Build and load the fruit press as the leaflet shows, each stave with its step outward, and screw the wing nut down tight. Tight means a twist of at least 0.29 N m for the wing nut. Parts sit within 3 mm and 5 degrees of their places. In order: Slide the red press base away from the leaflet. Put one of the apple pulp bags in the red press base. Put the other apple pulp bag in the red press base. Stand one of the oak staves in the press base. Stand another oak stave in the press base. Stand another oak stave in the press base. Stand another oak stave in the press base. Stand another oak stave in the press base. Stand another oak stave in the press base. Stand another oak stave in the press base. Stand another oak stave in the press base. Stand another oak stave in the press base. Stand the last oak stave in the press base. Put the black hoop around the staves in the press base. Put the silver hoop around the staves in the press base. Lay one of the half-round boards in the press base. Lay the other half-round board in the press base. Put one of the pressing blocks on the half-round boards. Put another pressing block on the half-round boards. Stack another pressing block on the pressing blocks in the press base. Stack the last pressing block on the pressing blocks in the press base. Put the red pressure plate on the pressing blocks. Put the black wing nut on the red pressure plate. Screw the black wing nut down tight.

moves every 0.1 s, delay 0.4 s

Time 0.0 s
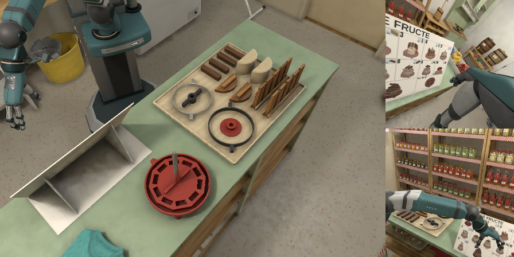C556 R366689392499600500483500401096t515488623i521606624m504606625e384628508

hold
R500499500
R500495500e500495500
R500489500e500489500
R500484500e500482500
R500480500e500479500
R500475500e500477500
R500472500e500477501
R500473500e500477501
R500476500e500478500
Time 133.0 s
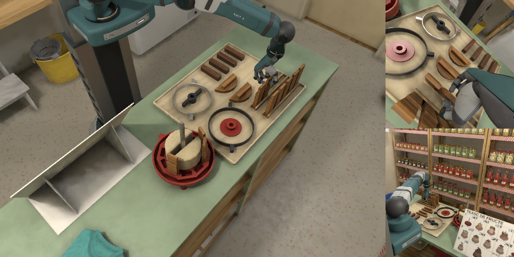C556 R573725456538585463434553553010t517529607i518564608m506544566e491646484

R496493507500497501500
R495492507500498501500
R497490506500499502500
R499488505500499502500t501505499i501494498
R501484503
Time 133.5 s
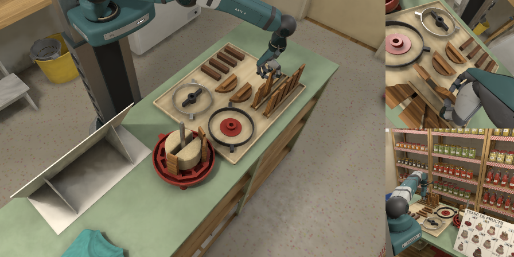C556 R575723462541584465431554549009t517530606i518563608m506544563e491643487

R502479502
R501471501500502499500t500505498i500497499
R500463500499505498500i500497499
R499450499498510496500
R499443498498515494500i501496499
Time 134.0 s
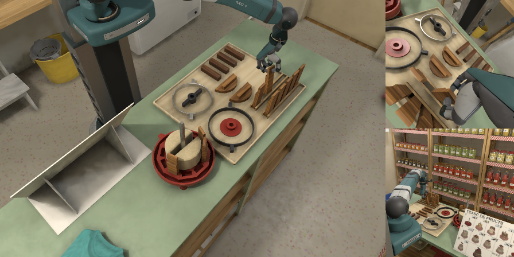C556 R575716465540585466430552548003t518533606i519558606m506545563e491639488

R497446492498519493500t500503500
R493456483498523493500i501496499
R487470471499527493500t500504499i500496498
R482482462499531494500i500495498
R478493457500534495500
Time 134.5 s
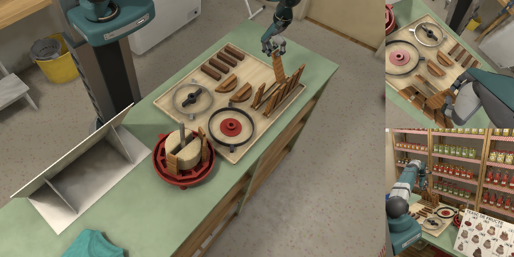C556 R575692463539581456445559559001t518535605i519557607m506545563e486620489

R477500454501535496500
R475503453501535496500t500504498i501495497
R475503453501534495500
R476502454501534495500
R477502454502535496500
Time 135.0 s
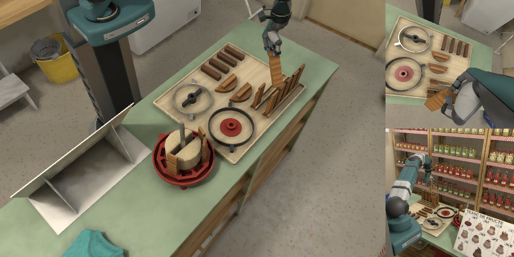C556 R565683444517577439490563577000t518535606i519557608m506545563e479609481

R477505455502535496500
R475508454502535495500
R473509452501535495500
R473509450502535495500
R473508450502534495500
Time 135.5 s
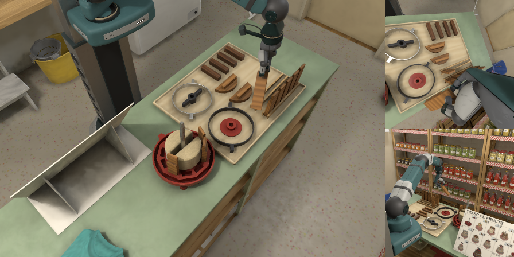C556 R552685420484579440542560568000t518535606i519557608m506545563e474608470

R472508450501534494500
R472507451501534494500
R472507452502535494500
R473507451502535494500
R472508450502534493500
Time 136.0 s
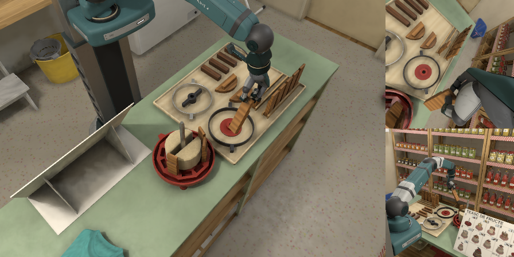C556 R537690396460583461579552531000t518535606i519557608m506545563e468612457

R471509451502534493500
R469511452502534494500
R468515456503532495500
R468519463504528497500
R473524479505519500500t501504500i501494497
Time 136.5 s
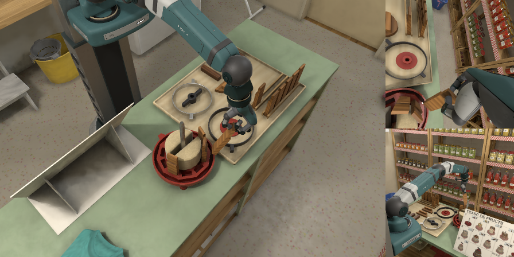C556 R522694372455589493588543478000t518535606i519557608m506545563e462622444

R479527494505511502500
R486524504505505503500
R491518507504502503500
R496510505
hold
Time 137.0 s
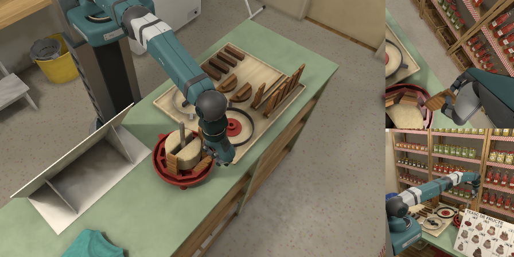C556 R509705359460590518573543447000t518535607i519556608m506545563e456639435

hold
hold
R501499502498501498500
R501498507496502496500t500505497
R501497511494502495500
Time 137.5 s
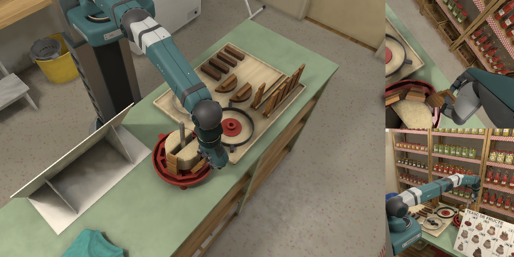C556 R506710361458588522571547448001t518534608i519556608m506545563e456640434

R501498511494502495500
R501502506
R500505503499501499500
R499506503502501501500
R498504504505502503500
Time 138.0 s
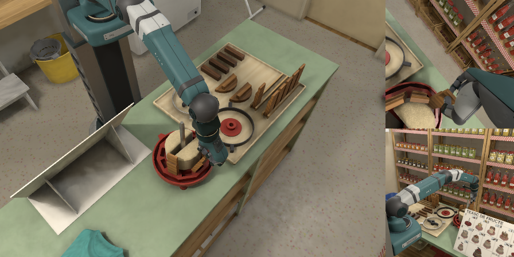C556 R507709364464592517572539442001t518535607i519556608m506545563e454623438

R497503504507503504500
R497504504508503505500
R497506504508503505500
R497508504508504505500
R497509503506503504500
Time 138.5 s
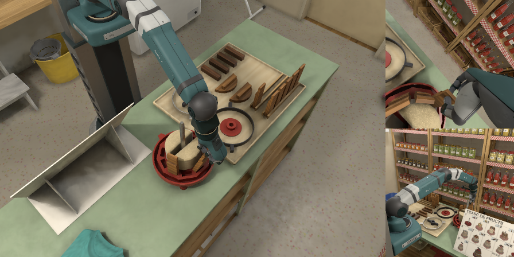C556 R506711366463590522570543442002t518534607i519556607m506545563e455625438

R498510503
R499510502i501496499
R499508501500500500500
R499504500
R500499499
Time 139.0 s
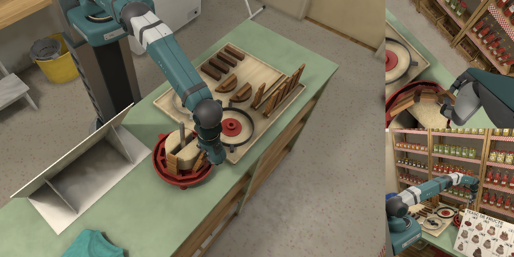C556 R505713367459585532564552444003t518532608i519556606m506545563e456636435

R501495498
R502492497
R501493498t500508495
hold
R500499500
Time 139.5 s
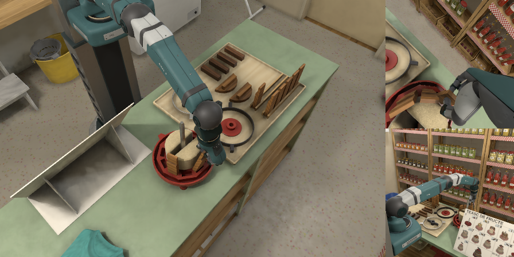C556 R506713367459585532564552444003t518532608i519556607m506545563e456637435

hold
R500500500
R500502500499498500500
R501505499499497500500
R500507500
R499508500500499500500
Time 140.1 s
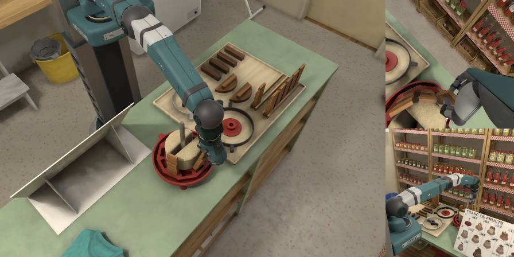C556 R506712367459585532564552444003t518532608i519556607m506545563e456638435

R499505500
hold
hold
R502500501499500499500i500497499
R505499503
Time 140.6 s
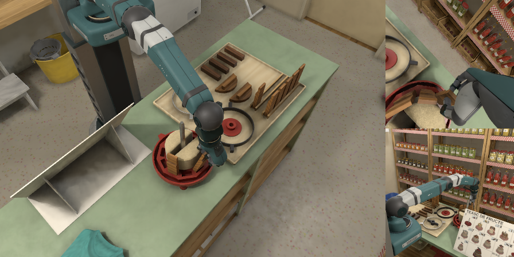C556 R506714366458586530566552445003t518533608i519556607m506545562e456638435

R506499501498500499500
R506501498498500498500
R503502498
hold
R500502500
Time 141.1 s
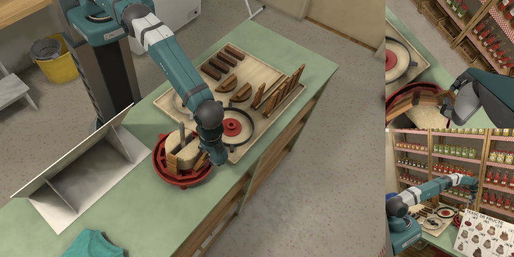C556 R508714367459587529566550444003t518533608i519556607m506545562e457637436

R500502501
R498502502499500499500
R497501505498500499500
R495502506497500498500
R494503506496500497500
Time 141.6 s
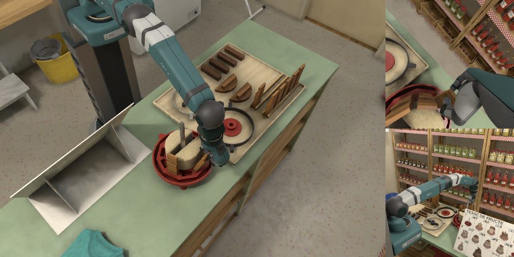C556 R508715366460587528567549444003t518533608i519556607m506545562e457636436

R493506504497500498500
R494509502499501499500
R493510499500503499500
R492510499500504499500
R491510499500503499500
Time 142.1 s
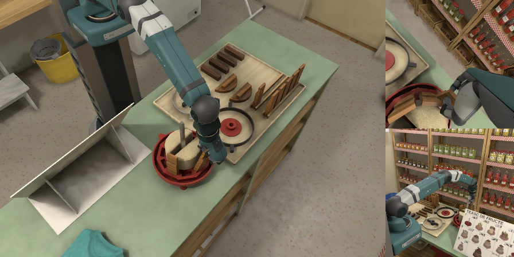C556 R506715368463590523569543441003t518533607i519556607m506545562e455625438

R492510499500503500500
R492510500500503500500
R492508500500503500500
R494505500
Rt501509495i500496499
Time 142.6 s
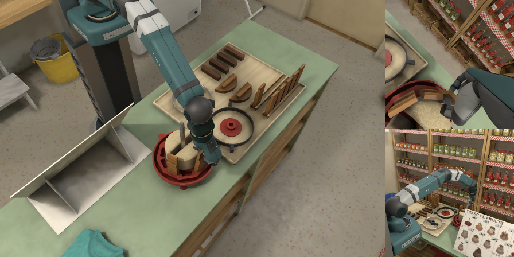C556 R503718368466591524566541438003t518533607i519556607m506545561e454623438

hold
hold
R500500500500500500500
hold
hold
